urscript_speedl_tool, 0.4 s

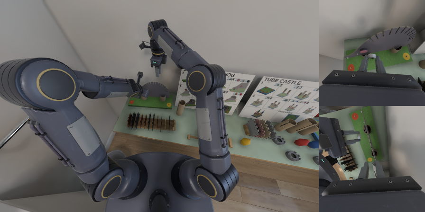R -6 406 530, 0 100 0, 29 0 96, 20. L -104 536 496, 15 78 61, 93 10 -35, 21. Base. Head 0 54. Camera 683, 0 82 58, 100 0 0

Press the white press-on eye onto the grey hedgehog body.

speedl(in_tool([0.059, 0.012, 0.100, 0.00, 0.01, -0.44]), a=5) # right
rq_move(208) # right
speedl(in_tool([-0.044, -0.134, 0.023, -0.25, 0.03, -0.95]), a=5) # left
rq_move(255) # left
set_base([0.000, 0.000, 0.000])
set_head([0.00, 0.00])
